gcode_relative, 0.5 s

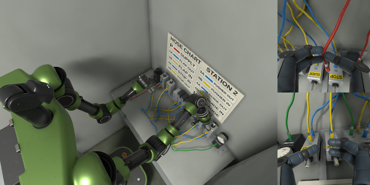R 685 -187 175, 9 0 -100, 0 100 0, 18, tips 0 -18 130, 12 16 131, -12 17 131. L 596 234 132, 30 -14 -94, 14 98 -10, 0, tips 0 9 130, 12 -9 132, -12 -7 132. Base. Camera 212 -380 1277, 22 48 -85, 83 -54 -10

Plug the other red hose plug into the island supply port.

T1 G91 G1 X0.0 Y0.0 Z0.0 A0.0 B0.0 C0.0 S17.3
T2 G91 G1 X9.5 Y-64.4 Z-3.9 A0.0 B-0.4 C-5.3 S0.0
